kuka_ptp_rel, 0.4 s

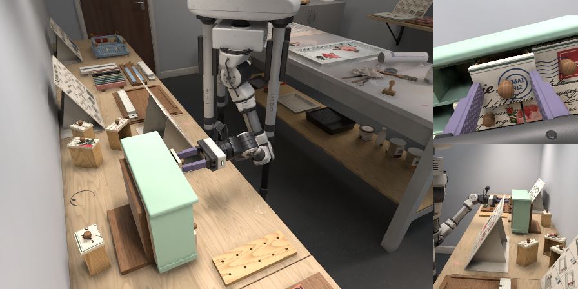R joints -72 25 64 126 99 55 34, 746 -63 190, 64 -77 0, -77 -64 0, 56. Torso joints 658. Base. Camera 1406 208 718, -81 -20 -55, -24 97 0

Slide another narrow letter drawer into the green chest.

PTP_REL {A1 2.95, A2 1.33, A3 -0.17, A4 -1.23, A5 1.58, A6 -2.28, A7 -1.15}
